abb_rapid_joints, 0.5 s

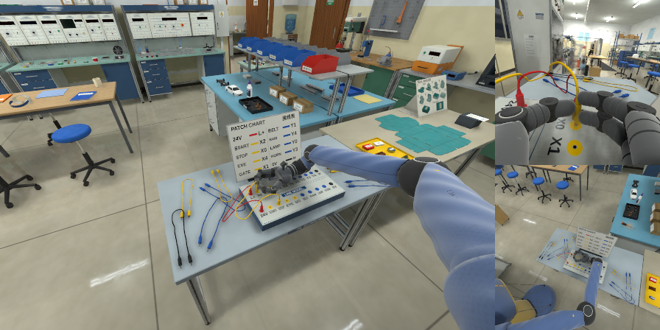R joints 71 37 -95 64 -46 75 111, 820 -118 84, -35 93 -13, 94 35 2, 2, tips 0 -14 159, 15 9 161, -15 13 161. Torso joints 723. Base. Head -5 38. Camera 144 -14 751, 78 -7 -62, -9 -100 0
MoveAbsJ [71.1,36.8,-95.2,63.6,-45.8,74.6,111.3], vmax, fine, tool0;
g_MoveTo 2.4;
Set_thumb [0.0,-14.2,159.1];
Set_index [15.2,8.9,160.8];
Set_middle [-15.2,12.6,161.3];
Set_torso [723.1];
Set_base [0.0,0.0,0.0];
Set_head [-5.0,38.1];

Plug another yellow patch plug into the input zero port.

MoveAbsJ [71.0,36.6,-95.4,63.3,-45.7,74.7,111.2], vmax, fine, tool0;
g_MoveTo 0.0;
Set_thumb [0.0,0.8,149.2];
Set_index [15.2,-4.1,152.8];
Set_middle [-15.2,-2.4,153.4];
